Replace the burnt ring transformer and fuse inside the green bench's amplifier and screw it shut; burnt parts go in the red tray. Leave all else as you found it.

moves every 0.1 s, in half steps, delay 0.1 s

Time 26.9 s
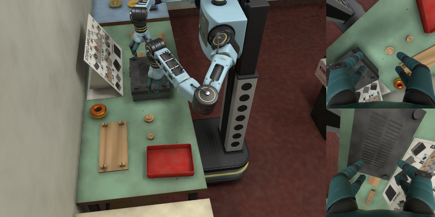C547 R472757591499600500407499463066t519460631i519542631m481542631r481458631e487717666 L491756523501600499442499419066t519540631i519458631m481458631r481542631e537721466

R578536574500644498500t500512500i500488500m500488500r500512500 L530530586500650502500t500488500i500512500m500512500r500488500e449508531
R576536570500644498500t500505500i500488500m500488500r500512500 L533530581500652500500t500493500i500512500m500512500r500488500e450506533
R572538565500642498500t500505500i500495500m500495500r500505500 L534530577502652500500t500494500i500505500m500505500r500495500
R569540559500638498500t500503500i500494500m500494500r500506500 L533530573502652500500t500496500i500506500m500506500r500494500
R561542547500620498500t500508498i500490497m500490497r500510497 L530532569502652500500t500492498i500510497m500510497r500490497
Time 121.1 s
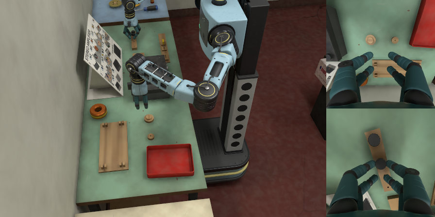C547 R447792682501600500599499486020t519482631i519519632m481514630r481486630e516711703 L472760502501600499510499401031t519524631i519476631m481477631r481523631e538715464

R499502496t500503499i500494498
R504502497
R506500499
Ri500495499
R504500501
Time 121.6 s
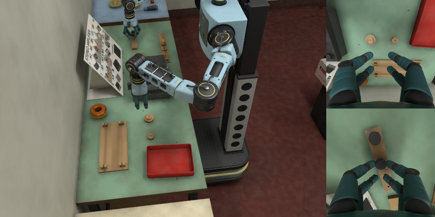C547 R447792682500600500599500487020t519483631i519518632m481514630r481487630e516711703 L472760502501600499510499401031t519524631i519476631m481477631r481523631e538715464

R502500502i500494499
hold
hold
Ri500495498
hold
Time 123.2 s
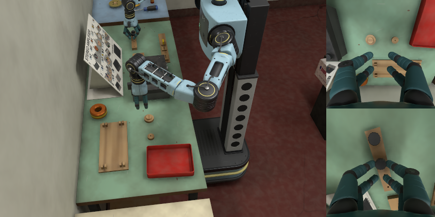C547 R447792682500600500599500487020t519482631i519518632m481513630r481487630e516711703 L472760502501600499510499401031t519524631i519476631m481477631r481523631e538715464

Rt500506499i500490497m500496499r500504499
hold
Ri500491497m500498499
Rt500504499i500493498m500501500r500499500
R502498500i500494499m500503501r500498501
R502494500t500503499i500495499r500497501
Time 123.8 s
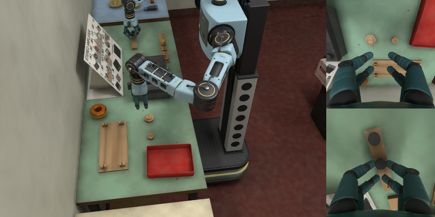C547 R447792682500600500599500487019t519483632i519518632m481510629r481490629e516711703 L472760502501600499510499401031t519524631i519476631m481477631r481523631e538715464

R502490500
Rr500498500
Rm500502500
hold
Rt500502499i500495498r500499500
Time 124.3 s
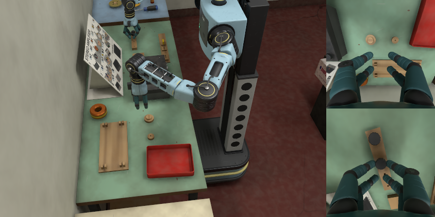C547 R447791682500600500599500487020t519483631i519519632m481513630r481487630e516711703 L472760502501600499510499401031t519524631i519476631m481477631r481523631e538715464

hold
hold
R500500502t500505499i500492498m500497500r500502500
R498500502t500508498i500488496m500493498r500507498
R497504505t500509497i500486495m500491497r500508497
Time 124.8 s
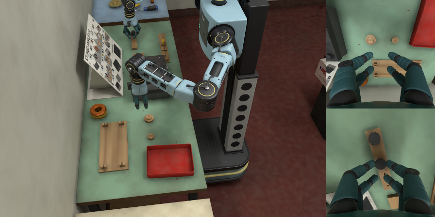C547 R447791682500600500599500487020t519482631i519518632m481514630r481487630e516711703 L472760502501600499510499401031t519524631i519476631m481477631r481523631e538715464

R498506502t500507497i500489496m500495498r500505498
R500510500t500505498i500491497m500501500r500499500
R502510500t500504499i500492498m500503501r500497501
R502510500t500504499i500493498m500504501r500496501
R502498500t500503499i500494498m500504501r500497501
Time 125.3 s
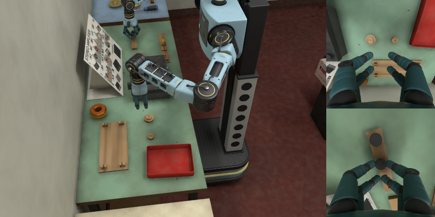C547 R447792682500600500599500487019t519483631i519518632m481509629r481491629e515711703 L472760502501600499510499401031t519524631i519476631m481477631r481523631e538715464

hold
hold
hold
hold
hold
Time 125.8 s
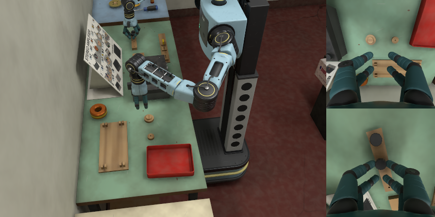C547 R447792682500600500599499487020t519482631i519518631m481512629r481489629e516711703 L472760502501600499510499401031t519524631i519476631m481477631r481523631e538715464

Rt500507498i500489497m500496499r500503499
R500500498t500510497i500484495m500491497r500508497
Rm500490497r500509497
R502500498i500485495m500495498r500505498
Rt500507498i500488496m500500501r500500501
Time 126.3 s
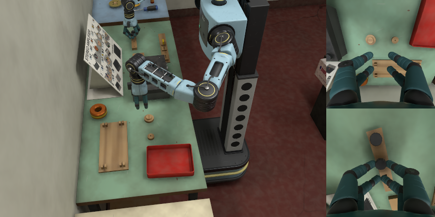C547 R446792682500600500599500487018t519483631i519518632m481507628r481494628e515711703 L472760502501600499510499401031t519524631i519476631m481477631r481523631e538715464

R504500499t500505499i500490497m500503501r500498501
R506500501t500504499i500492498m500504501r500496501
Ri500493498m500504501r500496501
R505502503t500504499i500494498m500504501r500496501
Rt500503499r500497501
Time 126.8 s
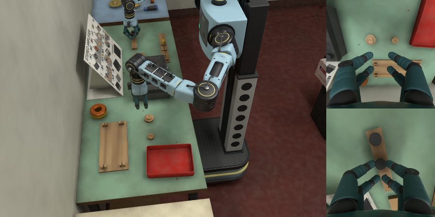C547 R447792682500600500599500487019t519483631i519518632m481510629r481491629e516711703 L472760502501600499510499401031t519524631i519476631m481477631r481523631e538715464

R503500504i500495499r500497501
R500500502r500498501
R498500502t500505499i500492498m500499500r500501500
Rt500506499i500490497m500497500r500504499
R498502500m500497499
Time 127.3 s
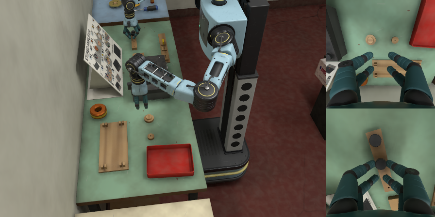C547 R447792683500600500599500487020t519483631i519518632m481512630r481487630e516711703 L472760502501600499510499401031t519524631i519476631m481477631r481523631e538715464

R498500498t500504499i500491498m500499500r500501500
Ri500493498m500501500r500499500
R499500496t500503499m500502501r500497501
R502502498i500494498m500503501
Rt500502499
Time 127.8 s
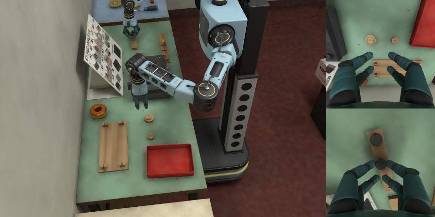C547 R446792682501600500599499487019t519483631i519519632m481511630r481489630e515711703 L472760502501600499510499401031t519524631i519476631m481477631r481523631e538715464

R504500501r500498500
Rm500502500
Ri500495499
Rt500504499i500493498m500499500r500501500
Rt500507498i500490497m500495498r500505498
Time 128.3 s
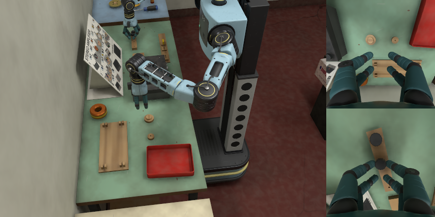C547 R447792682500600500599500487020t519482631i519518632m481514630r481487630e515711703 L472760502501600499510499401031t519524631i519476631m481477631r481523631e538715464

Rt500508498i500487496m500493498r500507498
Ri500489496m500495498r500505498
Rt500505498i500491497m500499500r500501500
Rt500504499i500493498m500502501r500497501
R502502500m500504501
Rt500503499i500494498m500504501r500496501
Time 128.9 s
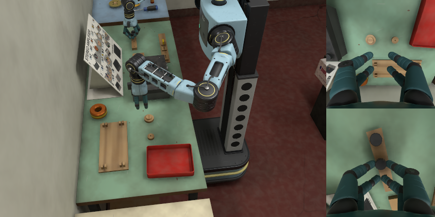C547 R447792682500600500599500487019t519483631i519518632m481509629r481492629e516711703 L472760502501600499510499401031t519524631i519476631m481477631r481523631e538715464

Ri500495499r500497501
Rm500502501
Rt500505499i500493498m500499500r500501500
Rt500507499i500489497m500496499r500504499
Rt500506498i500489496
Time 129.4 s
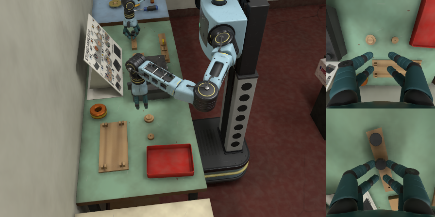C547 R447792682500600500599500487020t519483631i519518632m481513630r481488630e515711703 L472760502501600499510499401031t519524631i519476631m481477631r481523631e538715464

Rt500505498i500491497m500498499r500502499
Ri500492497m500501500r500499500
Rt500504499i500493498m500503501r500497501
Ri500494498
Ri500492498m500501500r500499500
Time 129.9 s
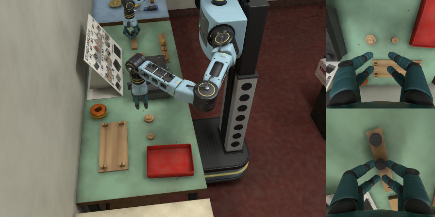C547 R447792682500600500599500487019t519483631i519518632m481510629r481491629e515711703 L472760502501600499510499401031t519524631i519476631m481477631r481523631e538715464

Rt500505499m500499500r500501500
hold
hold
R502494502t500504499i500493498m500501500r500499500
R502488502
R500486502t500503500i500494499m500502501r500498501
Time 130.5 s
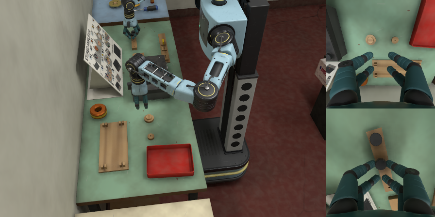C547 R447792682500600500599500487019t519483631i519518632m481511630r481490630e515711703 L472760502501600499510499401031t519524631i519476631m481477631r481523631e538715464

Ri500495499m500502501r500498501
R502494500t500503499m500502501r500498501
hold
Rr500498500
Rm500501500
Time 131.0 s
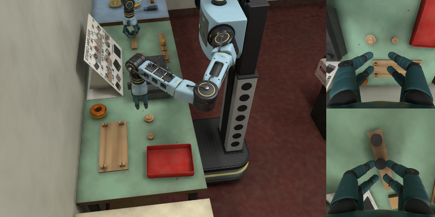C547 R446791683500600500599500487020t519482632i519519632m481513631r481488631e516711703 L472760502501600499510499401031t519524631i519476631m481477631r481523631e538715464

hold
R508500498m500501500
R512502498
R512506498
R508510498
R504512499
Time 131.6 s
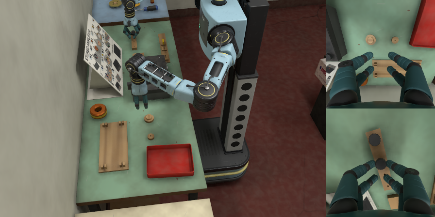C547 R448791682500600500599500487020t519482631i519519632m481514631r481486630e517711704 L472760502501600499510499401031t519524631i519476631m481477631r481523631e538715464

R502514498r500501500
R502514500
R502498500i500494498m500499499
hold
Rm500499500r500501500
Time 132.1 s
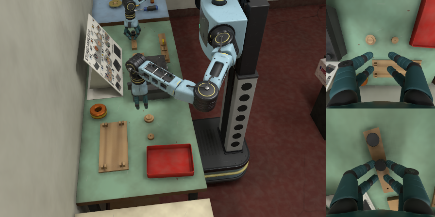C547 R448793682500600500599500487016t519484631i519516631m481514630r481487630e516712703 L472760502501600499510499401031t519524631i519476631m481477631r481523631e538715464

Rt500502500
hold
hold
Ri500498499r500499500
R502500498m500501500
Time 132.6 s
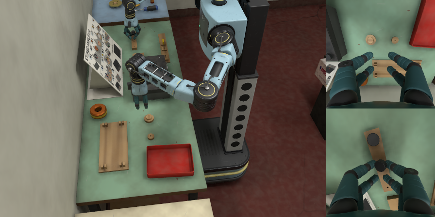C547 R448792682500600500599500487015t519484631i519515631m481513630r481487630e516711704 L472760502501600499510499401031t519524631i519476631m481477631r481523631e538715464

Rt500501499i500499500
R501500496
R504502497
hold
R506502499
R506502501
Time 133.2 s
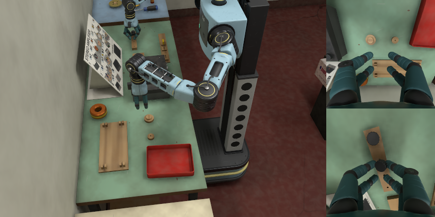C547 R448793682500600500599500487016t519484631i519516631m481514630r481487630e516711703 L472760502501600499510499401031t519524631i519476631m481477631r481523631e538715464

R505502503r500499500
hold
R501502504
hold
R498502502i500497499r500501500
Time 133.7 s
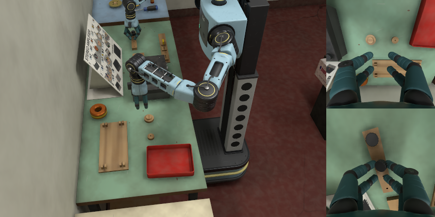C547 R448793682500600500599500487016t519484631i519516631m481514630r481486630e517712704 L472760502501600499510499401031t519524631i519476631m481477631r481523631e538715464

hold
R498502500
hold
R499502496
Ri500498500
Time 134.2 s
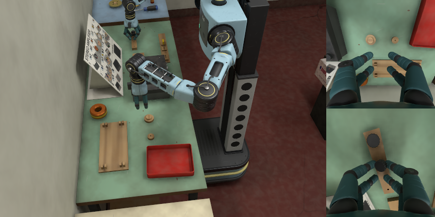C547 R448794683500600500599499486015t519484631i519515631m481514630r481487630e516712703 L472760502501600499510499401031t519524631i519476631m481477631r481523631e538715464

R501500496
R504500497
R506502499r500499500
hold
R504500501i500499499
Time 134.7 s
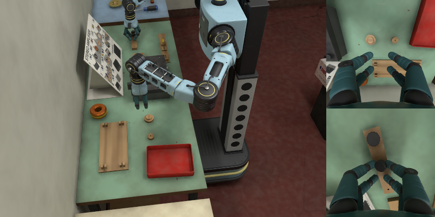C547 R448794682500600500599500487015t519484631i519515631m481514630r481487630e516712703 L472760502501600499510499401031t519524631i519476631m481477631r481523631e538715464

hold
hold
Ri500498500r500501500
Rt500502499i500497499m500498499r500502499e506516501
Rr500503499e508530500
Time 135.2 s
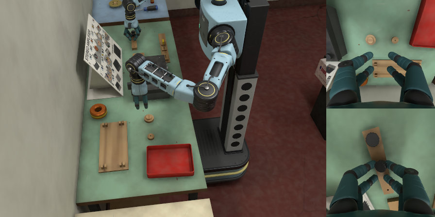C547 R448795682500600500599500487015t519484631i519515631m481514630r481486630e516712703 L472760502501600499510499401031t519524631i519476631m481477631r481523631e538715464

Rt500502500r500502500e510538500
Rt500503500i500496499m500498500r500502500e514544499
Ri500495499m500498500r500502500e509546496
Ri500497499m500499500r500501499e513548495
Rt500501499m500501500r500499500e513550493
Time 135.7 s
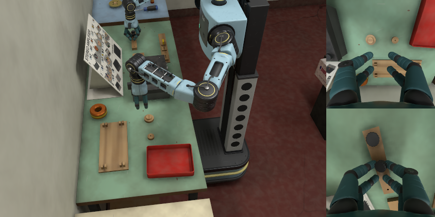C547 R448794682500600499599500487013t519485631i519515631m481512630r481489630e518719703 L472760502501600499510499401031t519524631i519476631m481477631r481523631e538715464

Ri500498499e512554489
Rt500501500m500502501r500498501e514558487
R502500500i500499500r500498501e512562481
Rt500501500m500502501e511568475
Re510570469
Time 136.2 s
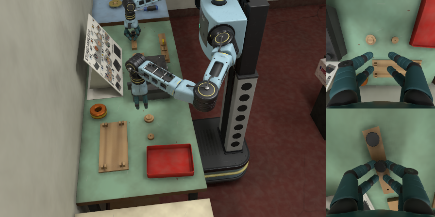C547 R448794682501600499599499487014t519484631i519515631m481513630r481488630e521729702 L472760502501600499510499401031t519524631i519476631m481477631r481523631e538715464

R504494501r500499500
R505488503
R510482508495508505500
R515478515487520509500
R526480527476534513500
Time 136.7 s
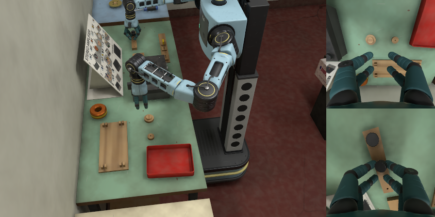C547 R448793682500600499599500486015t519485631i519515631m481514631r481487630e523737699 L472760502501600499510499401031t519524631i519476631m481477631r481523631e538715464

R534484536464544515500
R539490543456550515500
R542494545452552514500e584456540
R536498538455550519500e586468530
R530500529460546526500e594508509
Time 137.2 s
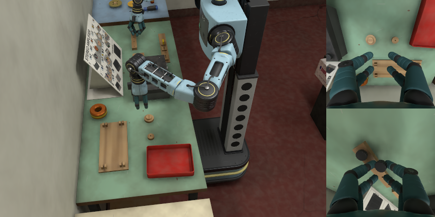C547 R454791688487597478591502458015t519485631i519515631m481514631r481486630e537730707 L472760502501600499510499401031t519524631i519476631m481477631r481523631e538715464

R528504525466544531500e600546490
R526508527468542533500
R526512529466540531500
R524514530464538532500
R522518526465534530500
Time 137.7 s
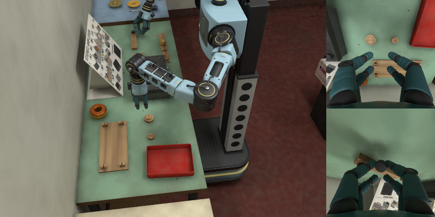C547 R459792693460583461574504433015t519485631i519515631m481514631r481486630e556737706 L472760502501600499510499401031t519524631i519476631m481477631r481523631e538715464

R520522520469526527500
R517522513476518521500
R509520506485510515500
R505512503492504510500
hold
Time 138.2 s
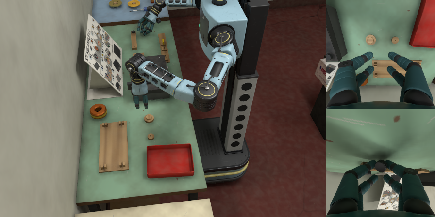C547 R461796697440566455561500421015t519485631i519515631m481514631r481486630e566748697 L472760502501600499510499401031t519524631i519476631m481477631r481523631e538715464

hold
R504500499
hold
hold
R502500500i500499500
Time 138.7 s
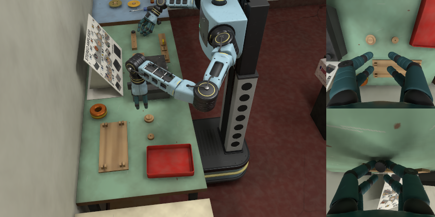C547 R462797697439564454560500420015t519485631i519515631m481514631r481486630e566749696 L472760502501600499510499401031t519524631i519476631m481477631r481523631e538715464

Rt500501500
Rt500499500i500501500r500499500
Rt500497500i500503500m500503500r500497500
Rt500495500i500505500m500505500r500495500
Rt500489500i500512500m500511500r500489500
Rt500488500i500513499
Rt500489500i500512499
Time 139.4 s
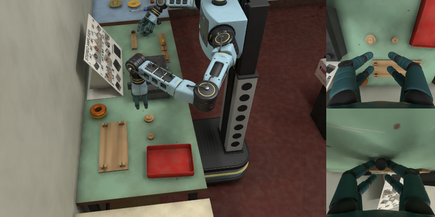C547 R462797697439564454561500420023t519480631i519519631m481519631r481482631e566749696 L472760502501600499510499401031t519524631i519476631m481477631r481523631e538715464

Rt500493500i500508499m500504500
Ri500501500
Ri500497500
Rt499500500i500496501r500499501
Rt499501500
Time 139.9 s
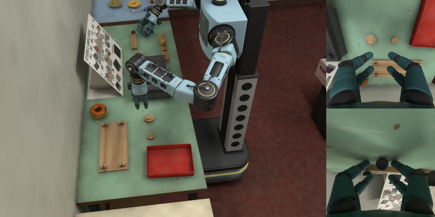C547 R462797697439564454561501420045t519469631i519530630m481526631r481475631e566749696 L472760502501600499510499401031t519524631i519476631m481477631r481523631e538715464

Rt500503500
Rt500504500
Rt500504500i500498500
Rt500503500
hold
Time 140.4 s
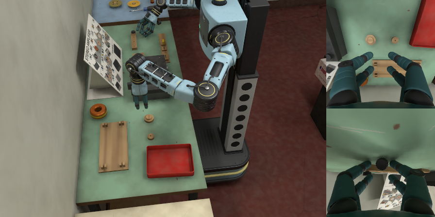C547 R462797697439564454561500420037t518473631i519527631m481526631r481474631e566749696 L472760502501600499510499401031t519524631i519476631m481477631r481523631e538715464

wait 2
Re499490506
Re500470522
Re499450537
Re497440544
R504496499498492500500e491450535
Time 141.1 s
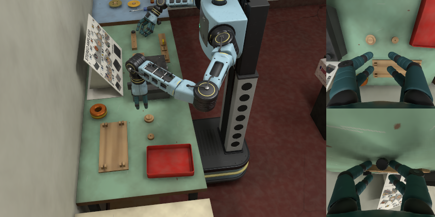C547 R462797697439564454561500420035t518474631i519526631m481526631r481474631e566745699 L472760502501600499510499401031t519524631i519476631m481477631r481523631e538715464

R508494500498482502500
R508494500498472502500
R509494502498468502500e470508502
R507492503499466504500i500501500e463560467
R509490502498468502500e440630404
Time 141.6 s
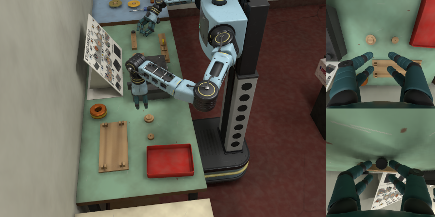C547 R463796697445563445571500430035t518474631i519525631m481526631r481474631e563740703 L472760502501600499510499401031t519524631i519476631m481477631r481523631e538715464

R507496496498478500500e435636389
R506504491497488496500e444596414
hold
hold
R504500497500500498500
